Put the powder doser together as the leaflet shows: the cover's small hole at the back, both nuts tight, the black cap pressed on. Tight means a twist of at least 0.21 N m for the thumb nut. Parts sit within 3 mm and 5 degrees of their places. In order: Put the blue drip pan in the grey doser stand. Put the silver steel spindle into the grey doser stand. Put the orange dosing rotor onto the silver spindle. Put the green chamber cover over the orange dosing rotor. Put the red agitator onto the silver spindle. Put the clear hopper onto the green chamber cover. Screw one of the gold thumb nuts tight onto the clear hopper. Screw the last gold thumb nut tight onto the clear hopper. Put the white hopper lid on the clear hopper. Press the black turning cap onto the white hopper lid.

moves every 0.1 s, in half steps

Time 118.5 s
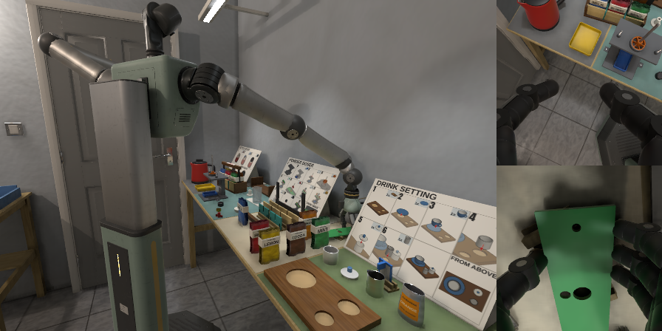C511 R609617492501600497525497403055t500463645i523536646m500536646r477536647e542505481 L362492620544577546573500431036t500528645i523398629m500474647r477400632e289419523

R497478500
R495472504
R495468504
R495472504e516466478
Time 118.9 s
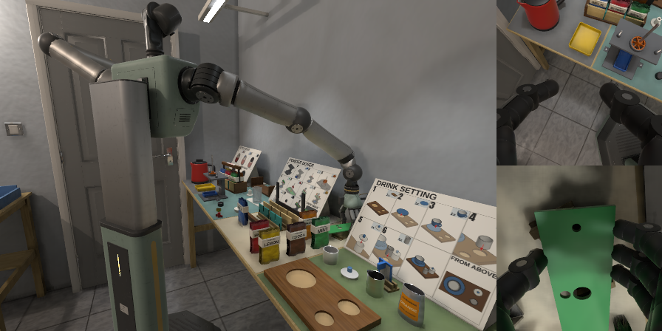C511 R609612492501600497525497403055t500463645i523536646m500536646r477536647e546498476 L362492620544577546573500431036t500528645i523398629m500474647r477400632e289419523

R496482501
hold
hold
hold
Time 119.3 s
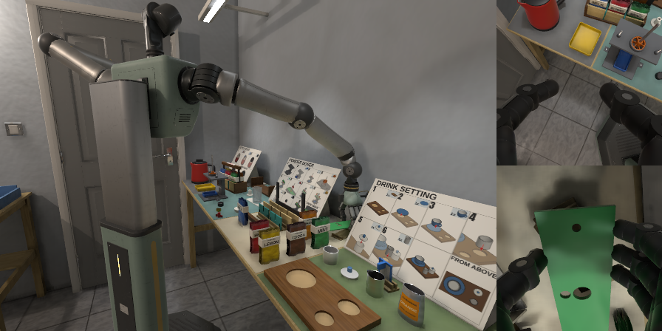C511 R609610492501600497525497403055t500463645i523536646m500536646r477536647e547495474 L362492620544577546573500431036t500528645i523398629m500474647r477400632e289419523

R494476499
R493452500
R493428500
R490410503
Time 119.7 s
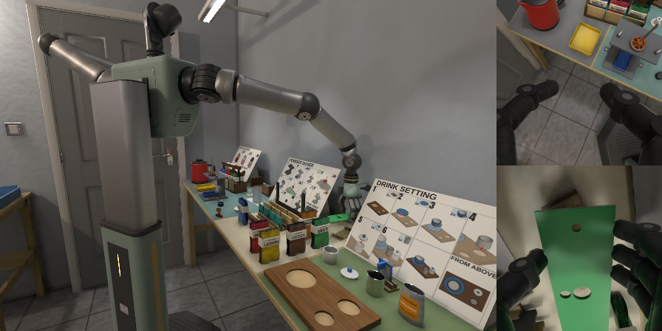C511 R608601493501600497525497403055t500463645i523536646m500536646r477536647e550487467 L362492620544577546573500431036t500528645i523398629m500474647r477400632e289419523

R484398505501502502500
R474398505500504503500
R461396504498506501500
R446396505498510501500
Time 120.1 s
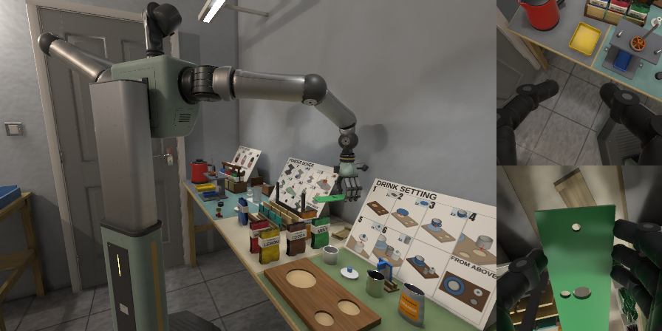C511 R602576494502600497521497402055t500463645i523536646m500536646r477536647e551474453 L362492620544577546573500431036t500528645i523398629m500474647r477400632e289419523

R434398511501514502500
R425406520501516502500
R420422539500518503500
R415438560500522503500
